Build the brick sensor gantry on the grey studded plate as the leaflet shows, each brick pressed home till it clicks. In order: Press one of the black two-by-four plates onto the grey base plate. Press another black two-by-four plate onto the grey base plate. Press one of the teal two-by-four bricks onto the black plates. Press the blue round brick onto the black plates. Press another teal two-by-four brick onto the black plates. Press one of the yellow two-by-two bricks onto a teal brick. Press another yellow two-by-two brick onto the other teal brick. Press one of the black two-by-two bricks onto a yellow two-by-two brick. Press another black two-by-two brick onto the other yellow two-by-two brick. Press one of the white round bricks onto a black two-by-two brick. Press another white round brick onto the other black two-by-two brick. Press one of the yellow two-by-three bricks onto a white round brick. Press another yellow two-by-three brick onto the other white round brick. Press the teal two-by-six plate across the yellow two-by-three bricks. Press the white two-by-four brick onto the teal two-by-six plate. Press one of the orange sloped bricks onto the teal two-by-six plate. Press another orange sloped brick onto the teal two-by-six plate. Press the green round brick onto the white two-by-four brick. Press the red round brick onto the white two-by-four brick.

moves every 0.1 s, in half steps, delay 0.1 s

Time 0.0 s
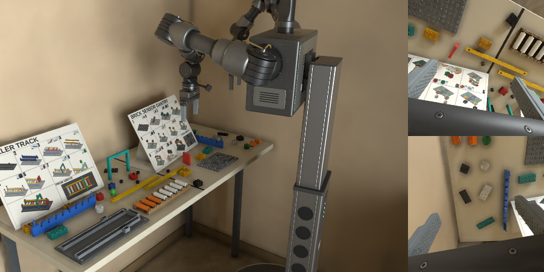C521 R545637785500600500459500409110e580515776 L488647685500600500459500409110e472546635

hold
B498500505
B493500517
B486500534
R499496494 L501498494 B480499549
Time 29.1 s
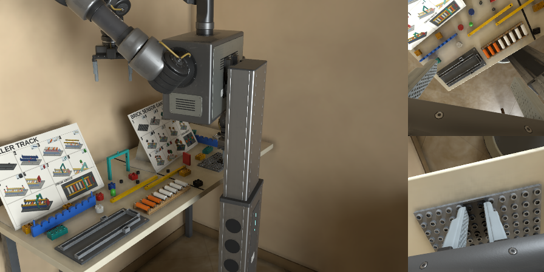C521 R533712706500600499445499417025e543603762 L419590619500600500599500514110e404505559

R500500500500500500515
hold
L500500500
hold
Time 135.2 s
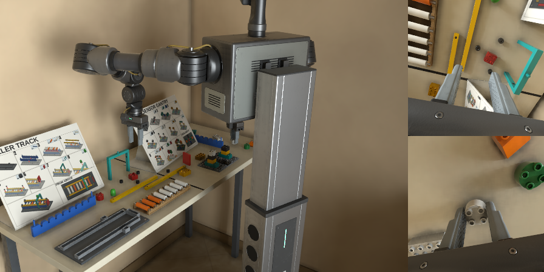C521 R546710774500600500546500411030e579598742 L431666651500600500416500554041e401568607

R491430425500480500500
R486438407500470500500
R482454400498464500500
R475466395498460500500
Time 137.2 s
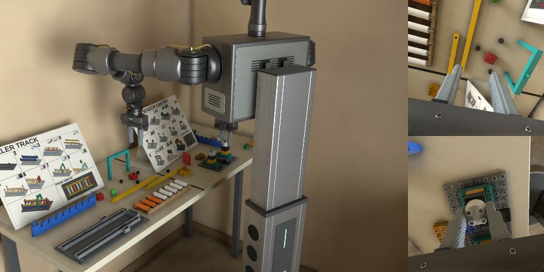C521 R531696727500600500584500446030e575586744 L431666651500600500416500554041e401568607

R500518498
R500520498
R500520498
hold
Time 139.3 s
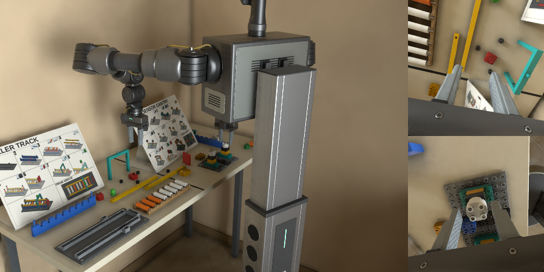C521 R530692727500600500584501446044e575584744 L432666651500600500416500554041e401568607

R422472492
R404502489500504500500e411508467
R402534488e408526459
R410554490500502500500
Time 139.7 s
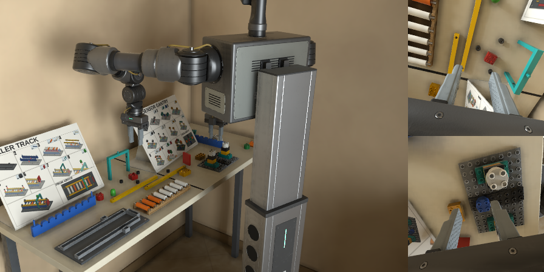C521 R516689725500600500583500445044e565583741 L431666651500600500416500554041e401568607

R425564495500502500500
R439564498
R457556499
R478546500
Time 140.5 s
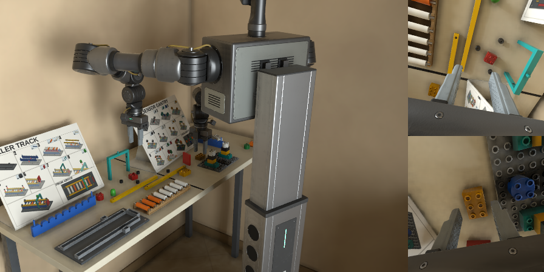C521 R500707724500600500583500444044e547597727 L431666651500600500416500554041e401568607

hold
R500518502500502500500
R500536502
R502538502
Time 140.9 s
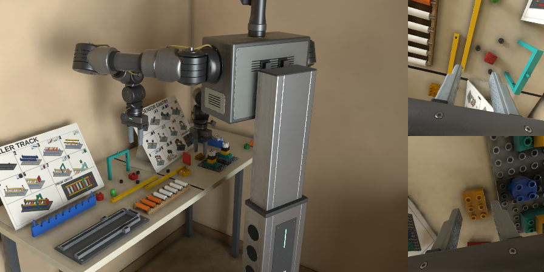C521 R500710724500600500582500443044e546600726 L431666651500600500416500554041e401568607

R500524502
R500512500
hold
hold
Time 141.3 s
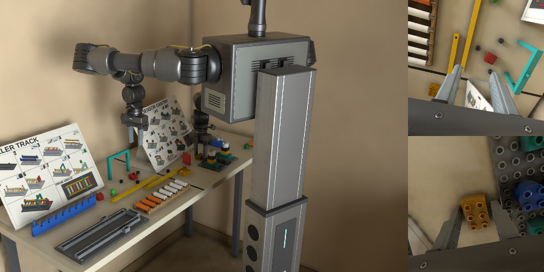C521 R500713724500600500582500443044e546603724 L431666651500600500416500554041e401568607

hold
R500500500500500500460
R500500500500500500460
R500500500500500500460
R500498500500500500469
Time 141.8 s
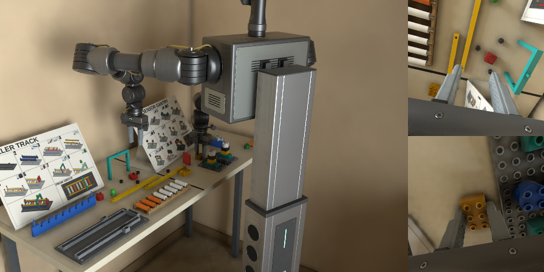C521 R500713724500600500582500443031e546603724 L431666651500600500416500554041e401568607

hold
hold
R502486500
R504462499
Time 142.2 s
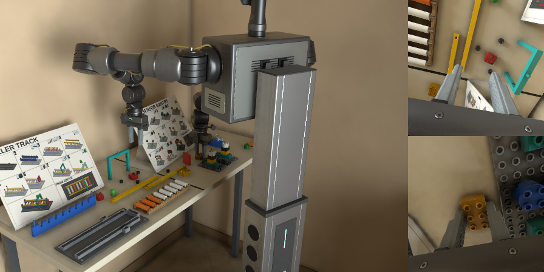C521 R500713724500600500582500443030e546602724 L431666651500600500416500554041e401568607

R516440499
R537426497e537438548
R557420499500498498500
R570418498
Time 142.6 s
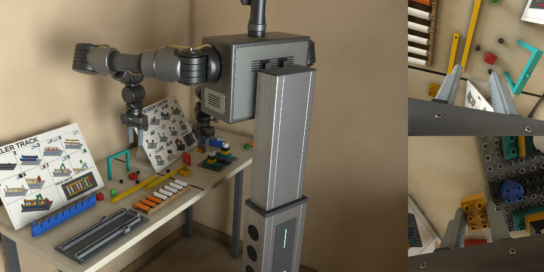C521 R504701724500600501582501443030e550595731 L431666651500600500416500554041e401568607

R578424498498498500500
R584432499498498500500
R587454502
R585482505498498498500
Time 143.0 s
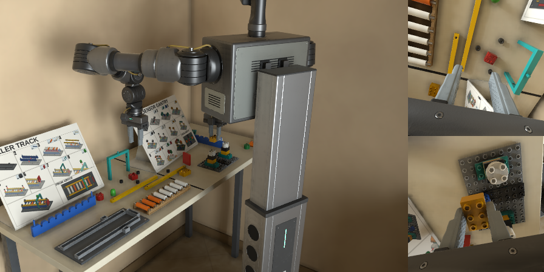C521 R519687724500600501583501444030e564583741 L431666651500600500416500554041e401568607

R566510505e554496517
R536526505
R514524503
R502514500
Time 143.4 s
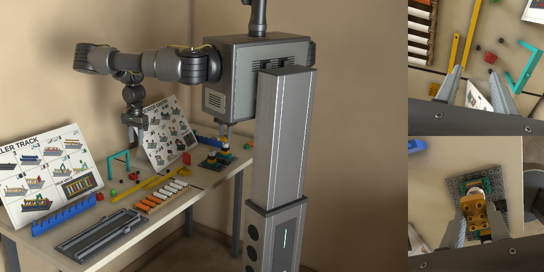C521 R530689725500600500583499445030e574581745 L432666651500600500416500554041e401568607

hold
hold
hold
R500506498
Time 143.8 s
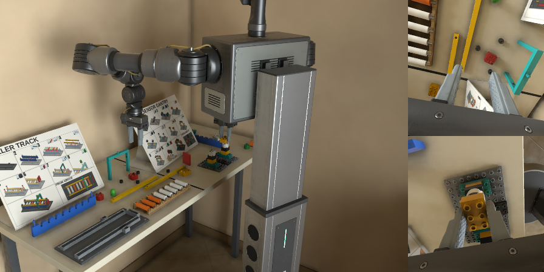C521 R530690725501600500583499445030e574582744 L431666651500600500416500554041e401568607

R500510498502498502500
R500512498
R500510498
R500514498
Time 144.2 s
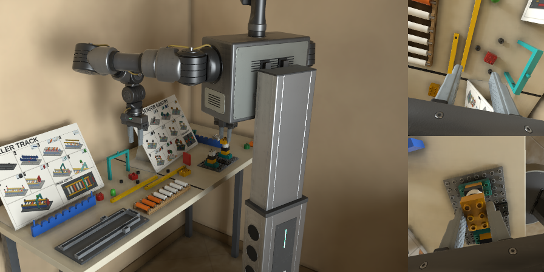C521 R530692725500600501584501446030e575584744 L431666651500600500416500554041e401568607

R500518500
R502520500
R502520500
R502520500
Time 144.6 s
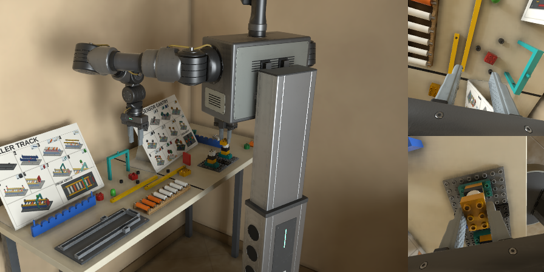C521 R530693725500600501584501446030e574585744 L432666650500600500416500554041e401568607

R502518500
R502510500
R502502500
hold
hold
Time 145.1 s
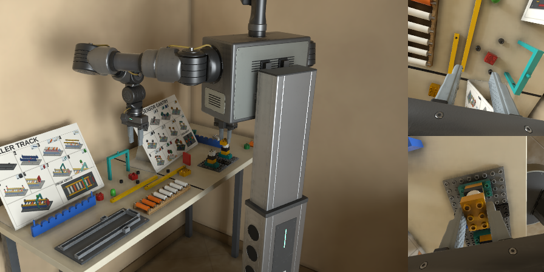C521 R530693725500600501584501446030e575585744 L431666651500600500416500554041e401568607

hold
R500500500
hold
hold
hold
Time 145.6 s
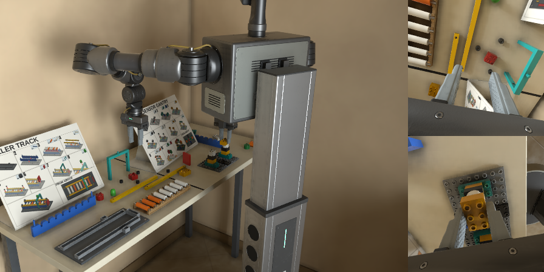C521 R530693725500600501584501446030e575585744 L431666651500600500416500554041e401568607

R500500500500500500515
R500500500500500500513
hold
hold
R500498498
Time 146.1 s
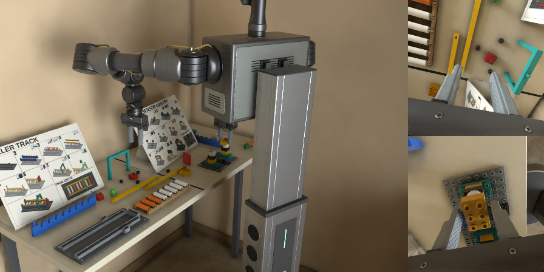C521 R530693725500600501584501446043e575585744 L431666651500600500416500554041e401568607

R497478493
R492454488
R471446463500502500500
R451458433500504500500
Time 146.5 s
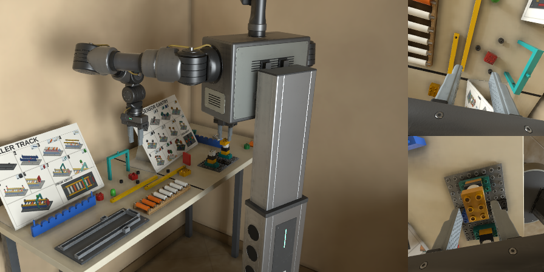C521 R529687723499600501584501446043e575582744 L431666651500600500416500554041e401568607

R432480413500504498500
R421498406500504498500e397512456
R417516407498506500500e395524446
R418526414498506500500e404530441
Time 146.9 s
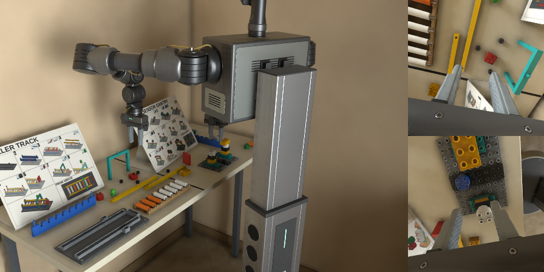C521 R514684704500600501582500443043e555583736 L431666651500600500416500554041e401568607

R417536416500506500500e406540432
R418540422500506500500e415544427
R415546425500506502500e420548420
R414552431500506502500e427548416
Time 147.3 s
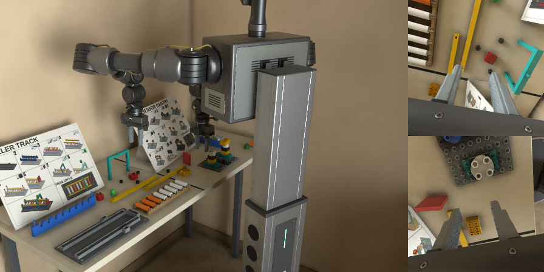C521 R498692689500600500579500439043e537591722 L431666651500600500416500554041e401568607

R421556439
R430556451502504502500
R453552468e476554440
R477546483e492548460
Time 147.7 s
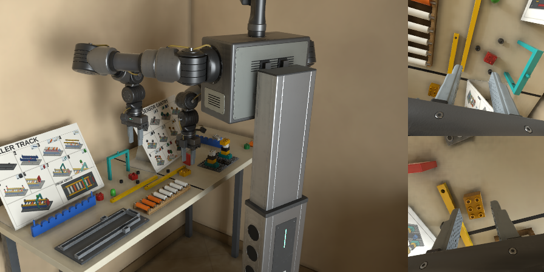C521 R485702679500600500578500437043e528598709 L431666651500600500416500554041e401568607

R495530497500500500500e502530482
hold
hold
hold
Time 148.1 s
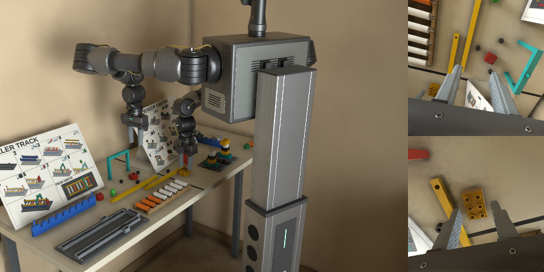C521 R483707677500600500578500437043e527605704 L431666651500600500416500554041e401568607

hold
R500504502500500500497
R499506504
R500506502500500500507
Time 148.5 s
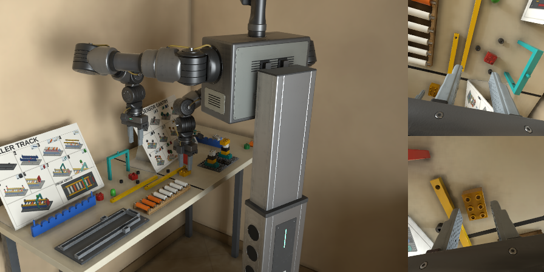C521 R483707678500600500578500437043e527605704 L431666651500600500416500554041e401568607

R500504500
R500514500
R500526500
R500528500
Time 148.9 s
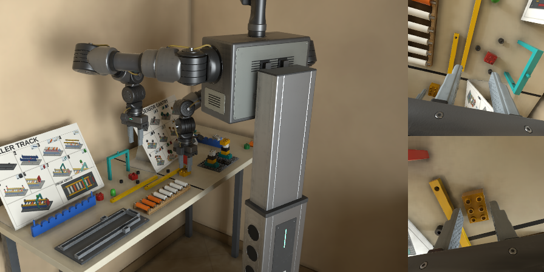C521 R483710678500600500578500437040e527607702 L431666651500600500416500554041e401568607

R500522500
R500512500
hold
hold
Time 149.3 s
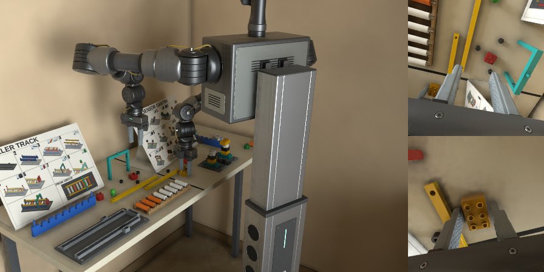C521 R483713678500600500578500437040e527609701 L431666651500600500416500554041e401568607

hold
R500500500500500500460
hold
hold
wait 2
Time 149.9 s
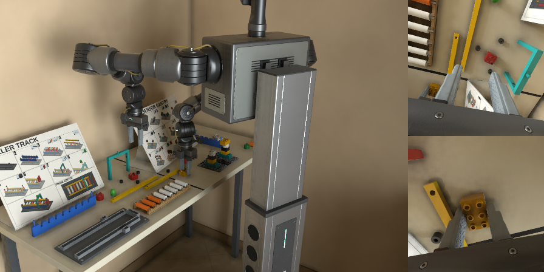C521 R483713678500600500578500437030e527609701 L431666651500600500416500554041e401568607

hold
R504484501
R507458506
R521434519500498500500
R542424535500496500500
R562422547500494500500
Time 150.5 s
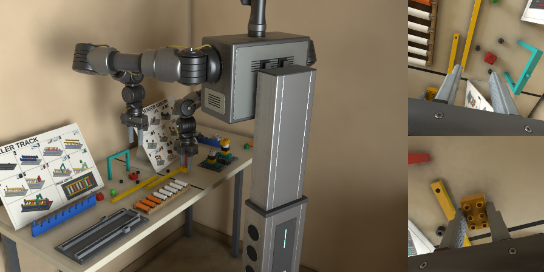C521 R485704680500600501578501437030e530602710 L431666651500600500416500554041e401568607

R575422552500492500500
R583428552498490500500
R592438548498490498500
R592456551498492498500
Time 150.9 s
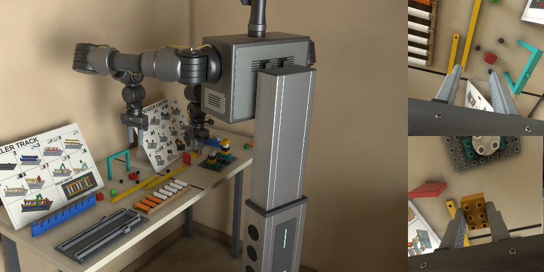C521 R497691689499600500581501441030e540595723 L431666651500600500416500554041e401568607

R584480558500494498500
R564506554500494498500
R537522536
R515524515
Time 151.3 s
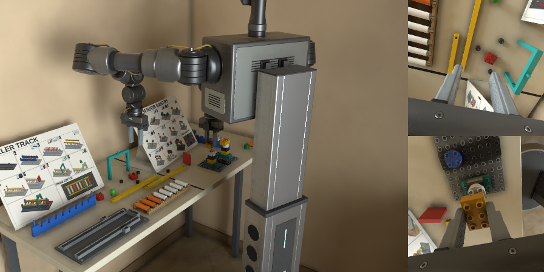C521 R514687700500600500584500446030e556591735 L432666651500600500416500554041e401568607

R503514505
hold
hold
hold
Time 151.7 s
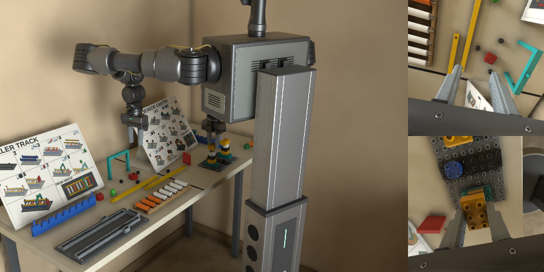C521 R515689701500600500584500446030e557592735 L431666651500600500416500554041e401568607

R502506500
R500512498
R500514498500502500500
R500512498
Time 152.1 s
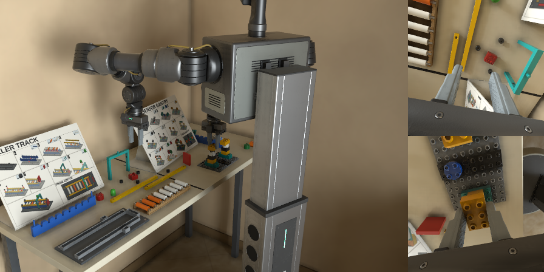C521 R515691701500600500584500446030e557593735 L431666651500600500416500554041e401568607

R500514500
R500518500
R500520500500500500500
R500518500
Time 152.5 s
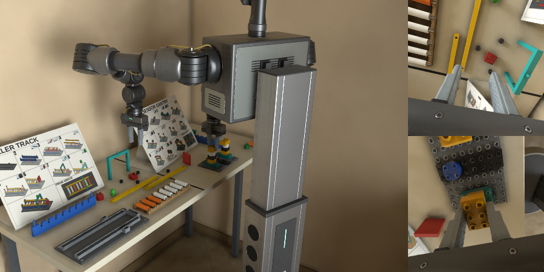C521 R515692701500600500584500445030e557594735 L432666650500600500416500554041e401568607

R500520500
R500518500
R502512500
R502504500
R502502500
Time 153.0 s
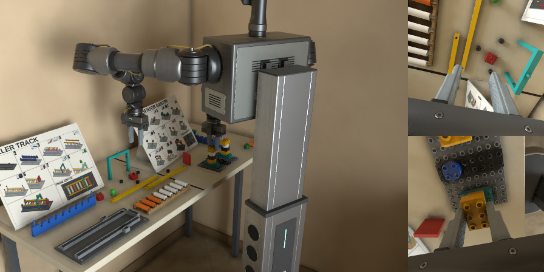C521 R515692701500600500584501445030e557595735 L432666650500600500416500554041e401568607

hold
hold
R500502500500500500515
R500502500500500500511
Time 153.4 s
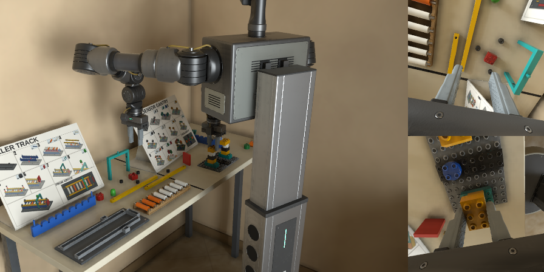C521 R515692701500600500584501445030e557595735 L431666651500600500416500554041e401568607

hold
hold
R502496500
R504472499
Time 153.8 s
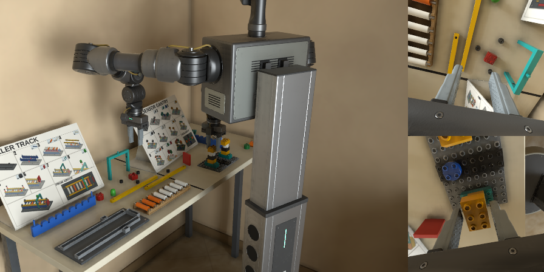C521 R515693701500600500584500445041e557595735 L431666651500600500416500554041e401568607

R512446500
R537430508e525446526
R567430514
R588430520e562430537
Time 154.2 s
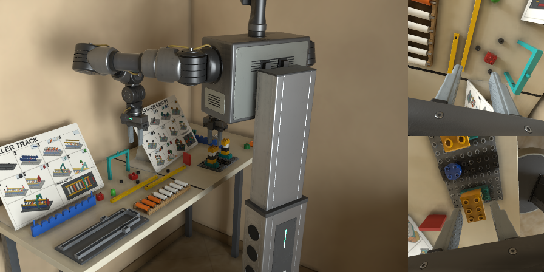C521 R518684702499600500584501445041e559589737 L431666651500600500416500554041e401568607

R594434519e568422536
R590438518
R581446515
R561464510
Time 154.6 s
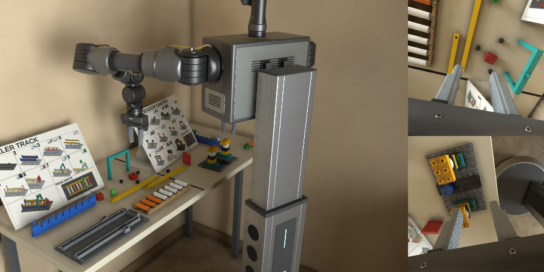C521 R537670706499600501584501445041e576573746 L432666651500600500416500554041e401568607

R541482508
R522494504
R508498502
hold
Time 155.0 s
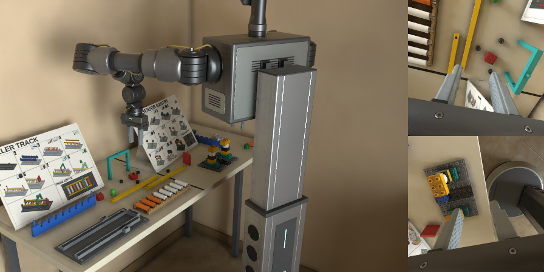C521 R544666707499600500584501446041e582571747 L432666651500600500416500554041e401568607

hold
hold
B502500503
B506500513
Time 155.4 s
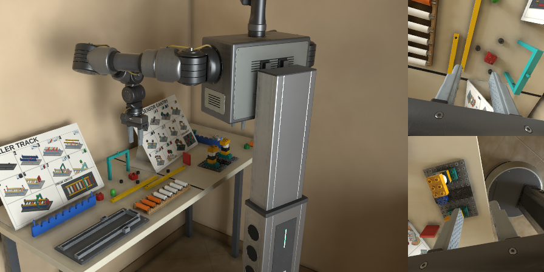C521 R544666707500600500584500445041e582571747 L431666651500600500416500554041e401568607

B512500528
B519501543
R492500500 L492504498 B525501554
R492500500500500498500 B528502562
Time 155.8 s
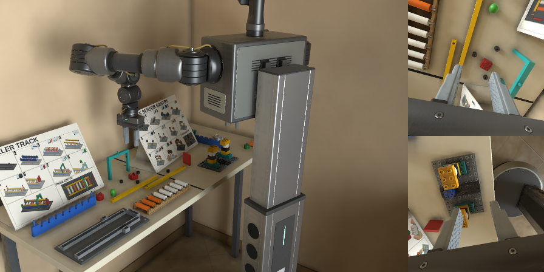C521 R531666711499600500589501454041e559571755 L424665643499600500411499545041e397568595

B531502569
R498500498 B533502572
B533502571
B532502571
